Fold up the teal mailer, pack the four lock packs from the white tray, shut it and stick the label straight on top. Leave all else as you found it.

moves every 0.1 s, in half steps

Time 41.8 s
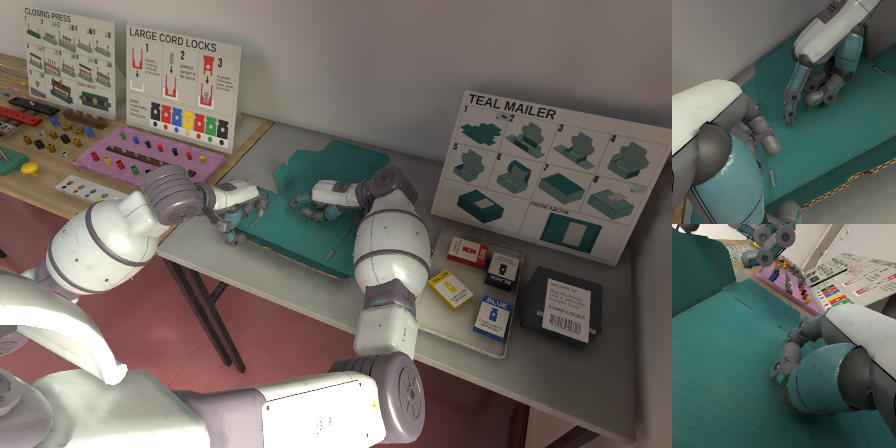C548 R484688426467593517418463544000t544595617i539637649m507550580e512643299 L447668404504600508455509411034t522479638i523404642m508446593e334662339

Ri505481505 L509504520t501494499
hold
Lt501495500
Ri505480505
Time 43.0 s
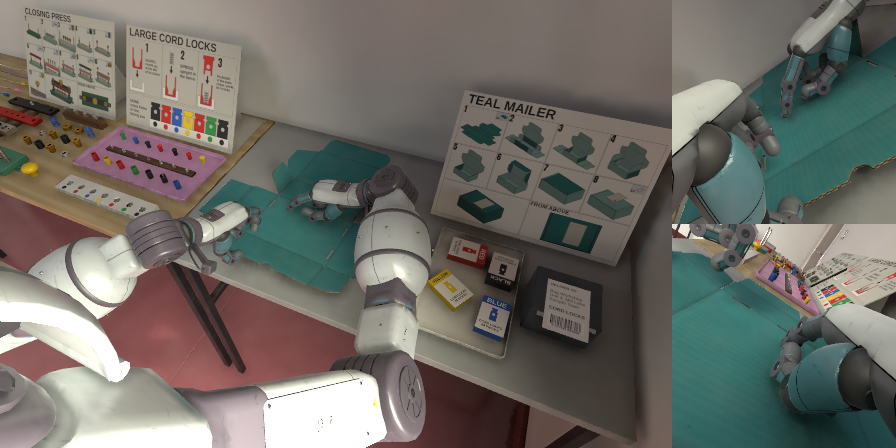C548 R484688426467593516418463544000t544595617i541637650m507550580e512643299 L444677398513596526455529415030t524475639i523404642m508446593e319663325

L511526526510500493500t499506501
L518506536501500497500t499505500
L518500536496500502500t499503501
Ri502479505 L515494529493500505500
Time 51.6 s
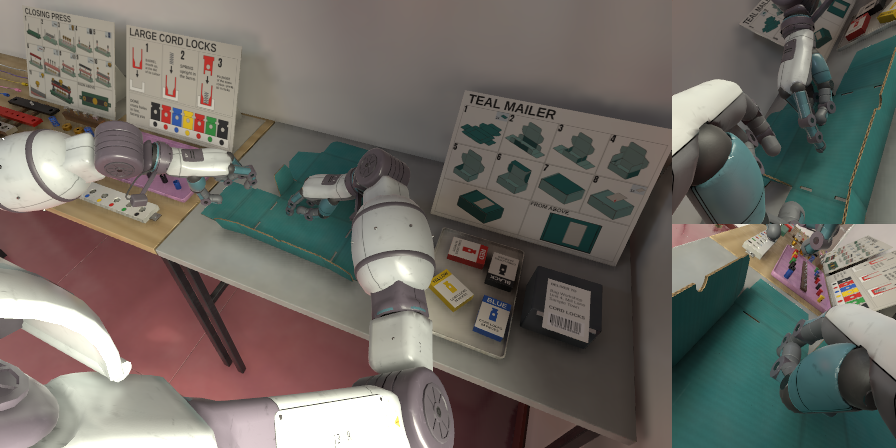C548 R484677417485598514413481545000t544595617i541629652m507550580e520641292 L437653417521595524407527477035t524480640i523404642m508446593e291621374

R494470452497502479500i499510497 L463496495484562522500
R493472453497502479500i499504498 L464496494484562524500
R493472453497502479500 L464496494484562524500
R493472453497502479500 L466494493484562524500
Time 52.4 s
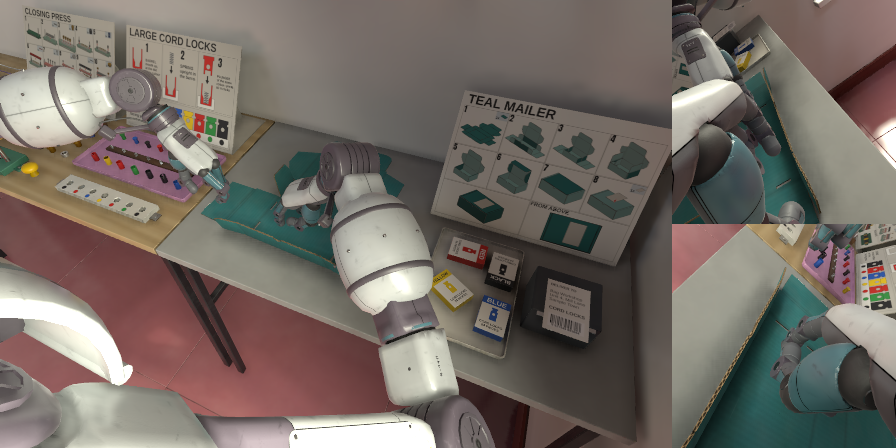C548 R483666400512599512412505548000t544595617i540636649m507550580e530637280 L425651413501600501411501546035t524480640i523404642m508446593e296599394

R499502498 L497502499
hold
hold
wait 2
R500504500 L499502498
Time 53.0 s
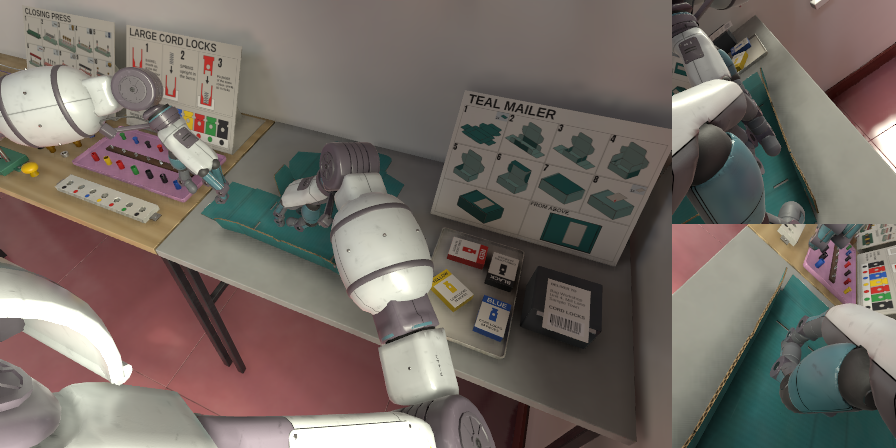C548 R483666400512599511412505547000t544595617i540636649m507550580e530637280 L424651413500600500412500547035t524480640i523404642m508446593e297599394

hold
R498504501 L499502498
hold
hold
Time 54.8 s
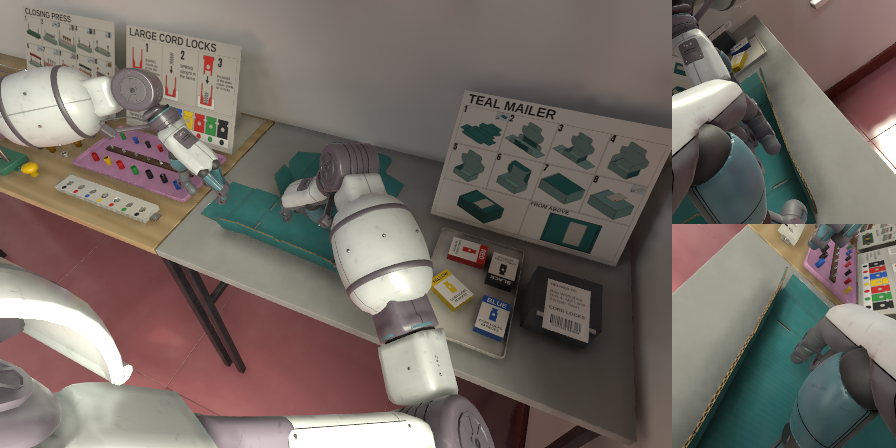C548 R482667400512599511412505547085t522487652i521629653m508554593e529637280 L424651413500600500412500547035t532477642i523398643m508446597e297599394

Lt561438476i506434484m497413557
Lt535425459i510448479m499376518
Lt496429456i511470480m501402484
Lt481455471i508488490
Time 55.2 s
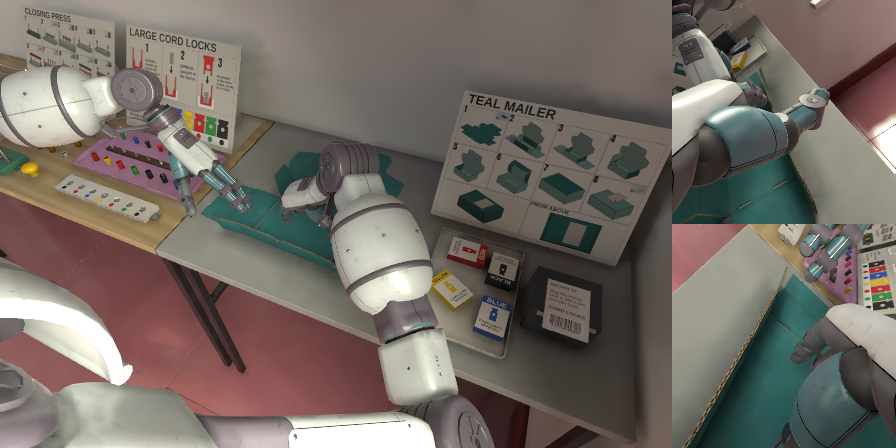C548 R482667400512599511412505547085t522487652i521629653m508554593e529637280 L424651413500600500411500547046t593393603i533328625m506327640e297599394

Lt485481489i504497497m500490492
L500502500t495503505i495520518m499518512
Lt493522515i488559535m499573522
Lt481540517i491595531m501615488
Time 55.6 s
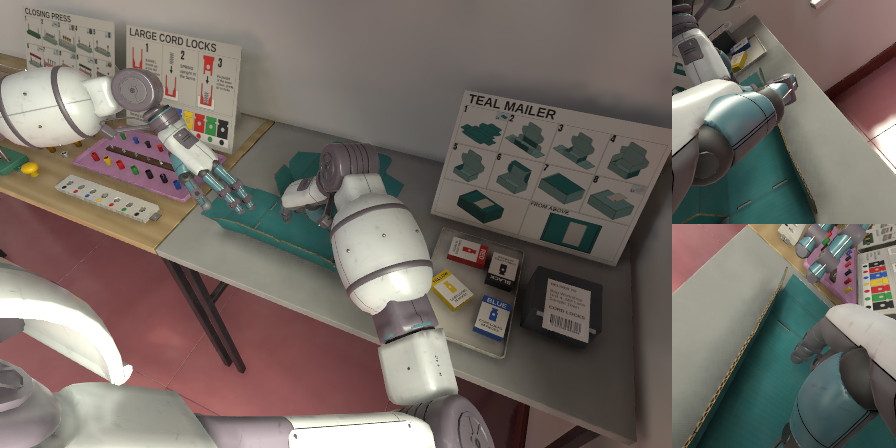C548 R482667400512599511412505547085t522487652i521629653m508554593e529637280 L424652413500600500412500547014t575383601i530349643m505348650e297599394

Lt467551505i496586513m503598447
Lt464546493i500553498m503548444
Lt475531493i500518497
Lt486516496i500505499m500502491
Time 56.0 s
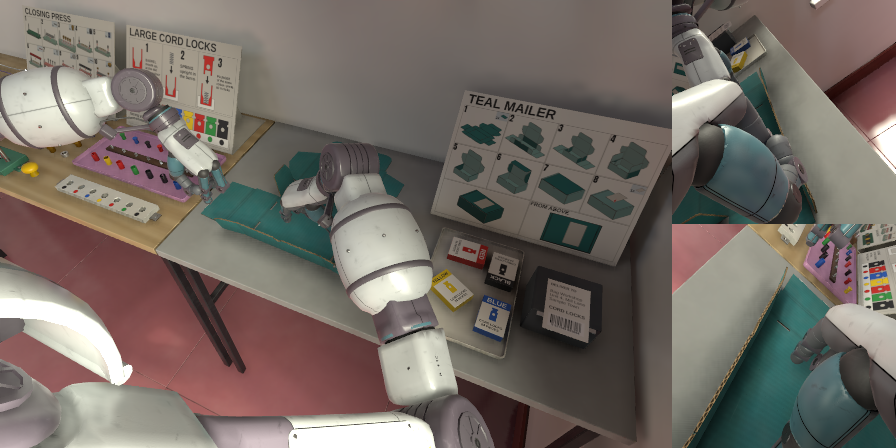C548 R482667400512599511412505547085t522487652i521629653m508554593e529637280 L424652413500600500412500547000t541440607i525438654m508445597e297599394

Lt489505495i500502499
Lt496501496i500504499m500500498
Li500500501
Lt499500498i500501500
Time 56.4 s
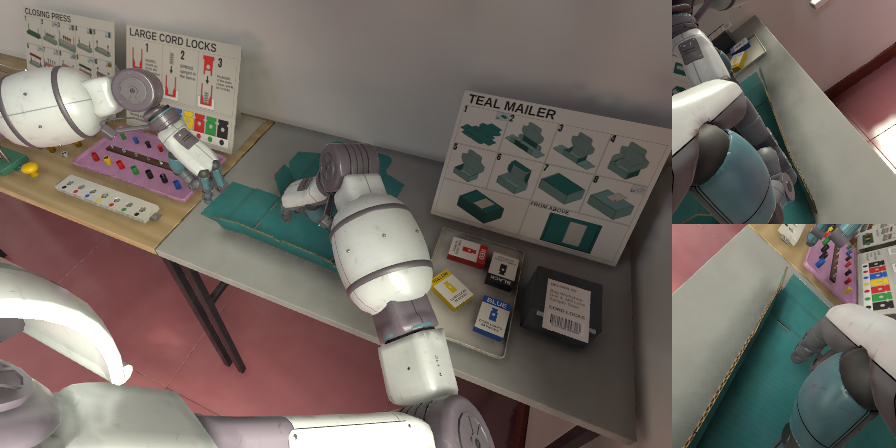C548 R482667400512599511412505547085t522487652i521629653m508554593e529637280 L424652413500600500412500547000t531445601i525438654m508445593e297599394

hold
hold
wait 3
R504526479500498500500t500501500i500494502
R507550460t500504501
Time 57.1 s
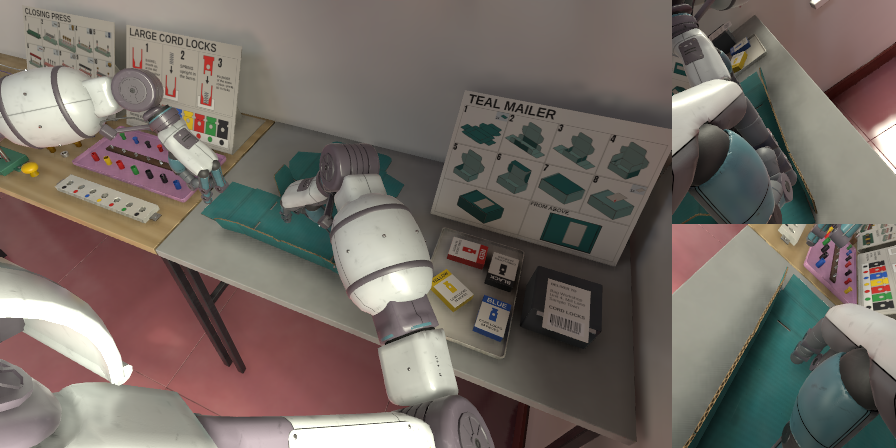C548 R483668399512599512412505547084t521487652i521628653m508554593e530637279 L424652413500600500412500547000t530445600i526439654m508445593e297599394

R505558461500498500500t500504501
R501544482t500504501
R498540495
R497540497
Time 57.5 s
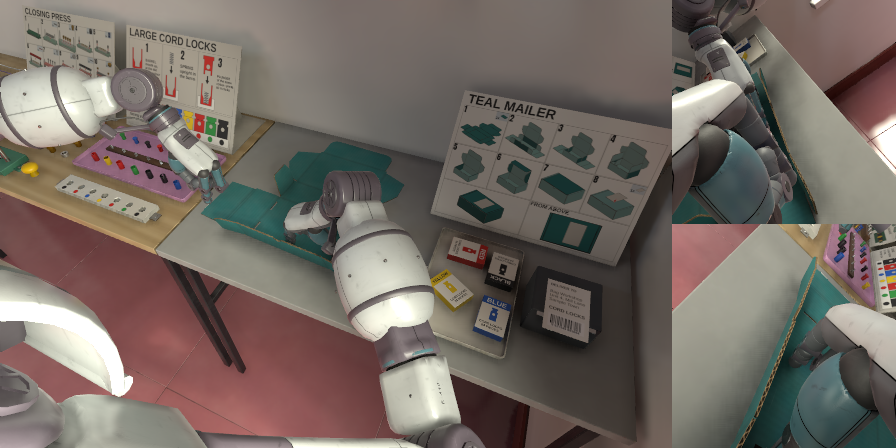C548 R483678394512599512412505546077t522491653i521624654m508554593e529639272 L424652413500600500412500547000t530445600i526439654m508445593e297599394

R499524498
Ri501500500
hold
Ri503500501
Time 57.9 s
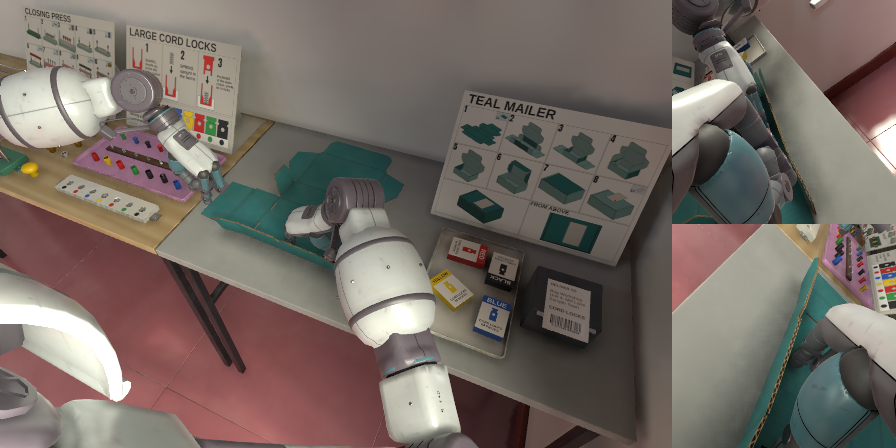C548 R483679393509599514411501546077t522492653i519625654m508554593e529640270 L424652412500600500412500547000t530445600i526439654m508445593e297599394

hold
R498518501i503499501 L506518493
Ri504500501 L516550476500498500500
Rt499500500 L518582472
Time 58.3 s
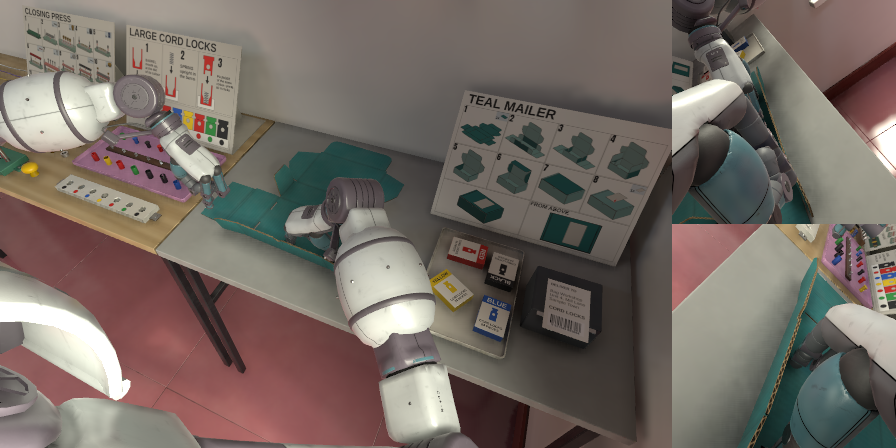C548 R483679394509599514411501546077t522492653i520624654m508554593e529640270 L425656410500600500411500546000t530445600i526439654m508445593e298601393

L513594485
L507578510
Ri505500501 L508542534
L515508548
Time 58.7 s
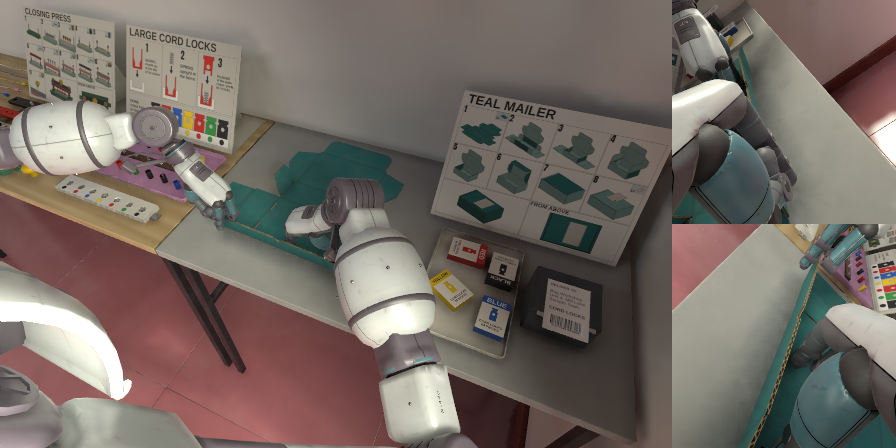C548 R483679394509599514412501547077t521492653i520623655m508554593e529640270 L428671411500600500411500546000t530445600i526439654m508445593e301608391

L522498549i500502499
L528500544
L535502535
L536502528i500502500
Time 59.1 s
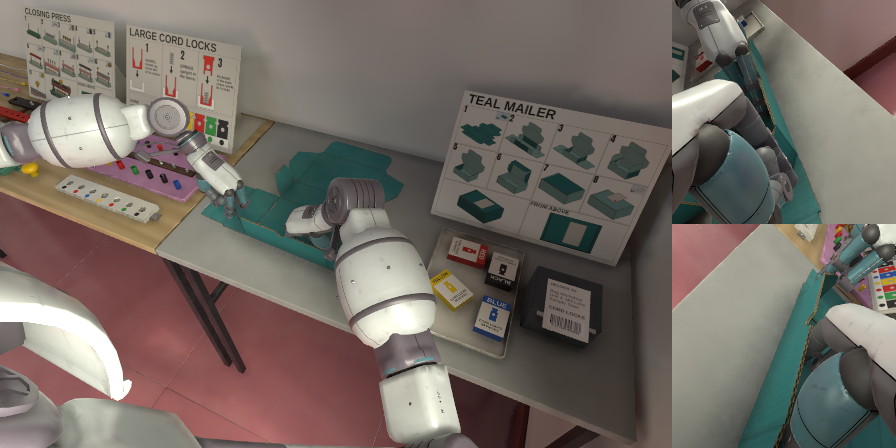C548 R483679394508599514412501547077t521492653i521624654m508554593e529640270 L433671419500600499411500546000t530445600i526442653m508445593e308609394

L540500522i500501500
L542500516
Rt501500500 L543500509i500499500e537502514
Ri505499501 L540502502e532500512
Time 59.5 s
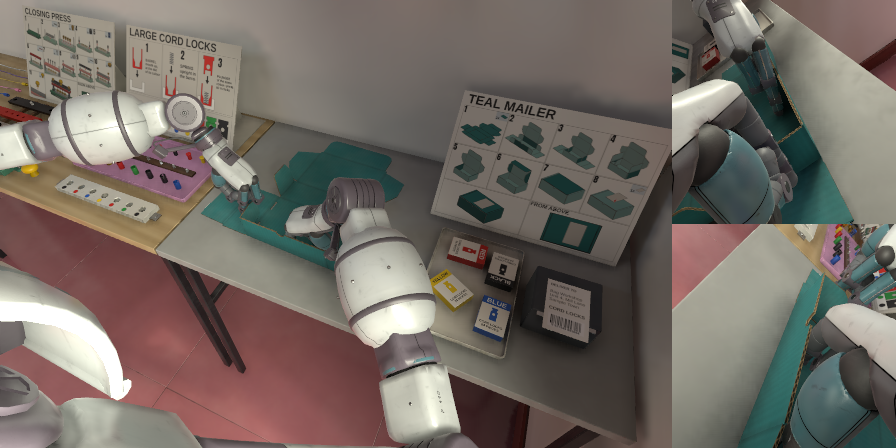C548 R483679394508599514412501547077t521492653i521624654m508554593e529640270 L441671422500600499411500546000t530446600i526441653m508445593e316611397

L537500495
L536502487
L535502485i500499500
Ri504499501 L531500482
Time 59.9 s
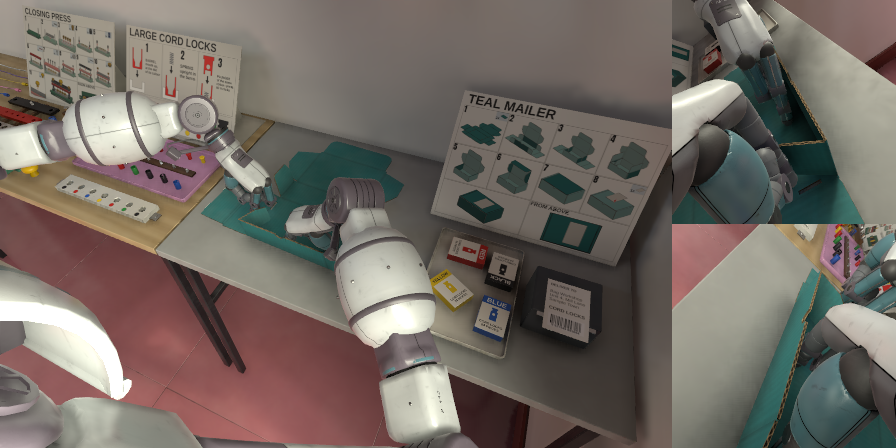C548 R483679394509599514412501547077t522492653i522624654m508554593e529640270 L448671420500600500411500546000t530446600i526441653m508445593e322612398

L528500479i499498501
Rt500501500 L523500477
L520502476
L515500474
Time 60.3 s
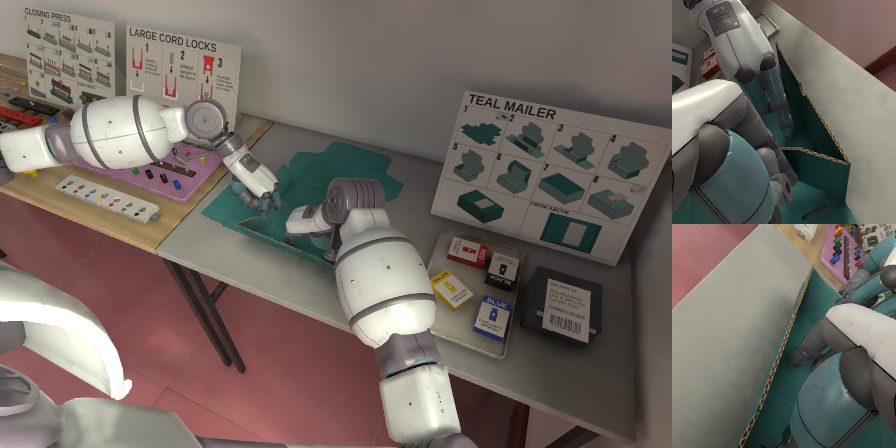C548 R483679394509599514412501547077t522492653i522624654m508554593e529640270 L453671415500600500411500546000t530446600i526440654m508445593e325613398

Ri504498501 L512502473i499500500
L508502474
L506502478
L494486501i500501500
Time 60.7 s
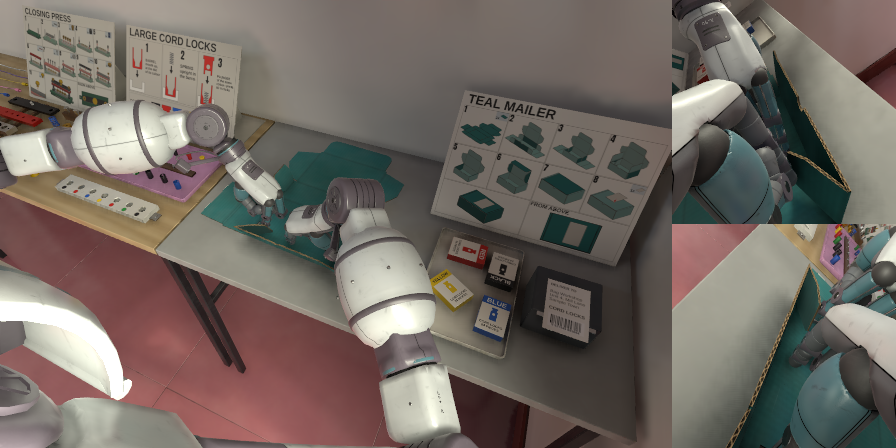C548 R483679394508599514412501547077t522492653i522624654m508554593e529640270 L455671410500600500411500546000t530445600i526439654m508445593e325614398

Rt500499500 L477460538
L464432562
L453420562i500501500e466450517
L460434544
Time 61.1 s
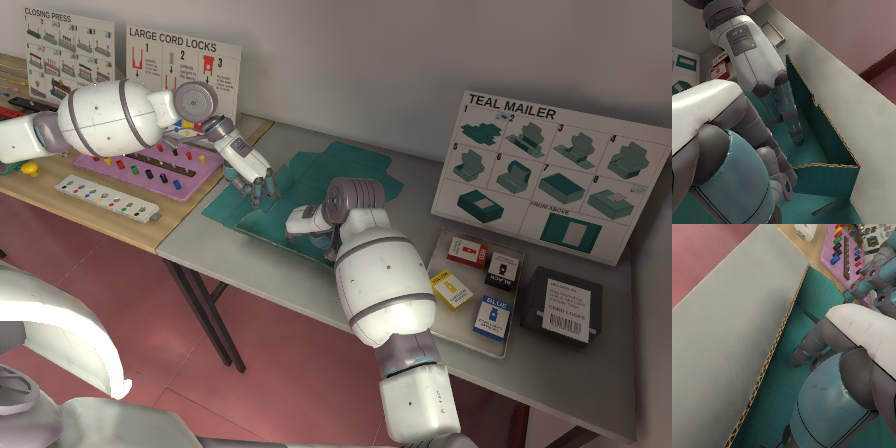C548 R483679394508599514412501547077t522491653i522624654m508554593e529640270 L449659419500600500411500546000t530445600i526440654m508445593e321608400

L478466520
L495494504
Rt500501500i504498501
hold
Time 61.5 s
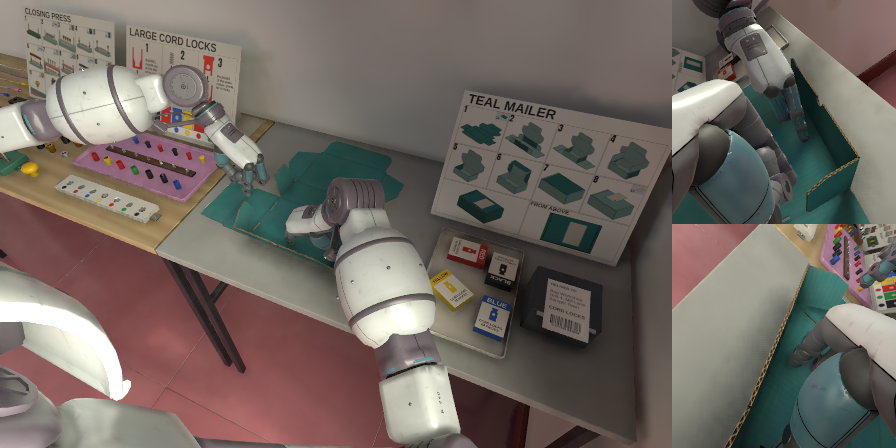C548 R483679394508599514412501547077t522492653i522625654m508554593e528640270 L446654421500600500411500546000t530445600i526440654m508445593e319605401

hold
hold
Ri504497501
L500500504
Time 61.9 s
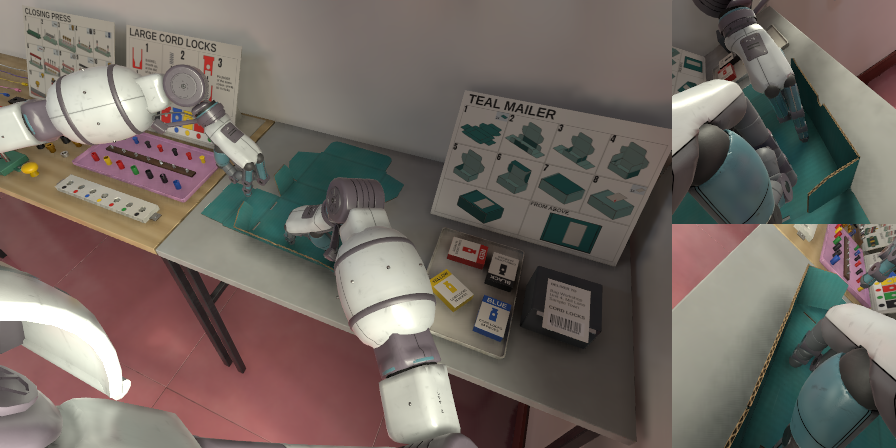C548 R483679394508599514412501547077t522492653i522625654m508554593e529640270 L446654421500600500411500546000t530445600i526440654m508445593e319605401

hold
Ri503496502
hold
hold
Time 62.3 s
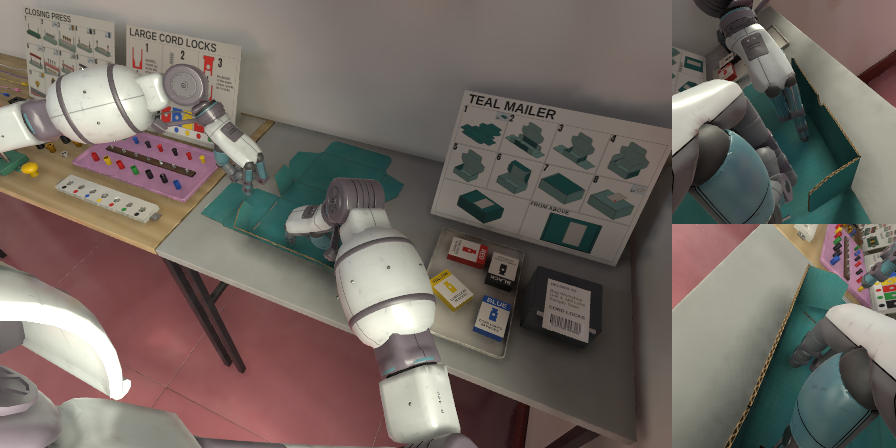C548 R483679394508599514412501547077t522492653i521624654m508554593e528640270 L446654421500600500411500546000t530445600i526440654m508445593e319605401

L501502502i500499500
Lt500499507i499490503
Lt497510535i497470505
Lt494539552i496447502
Lt493562541i497449499
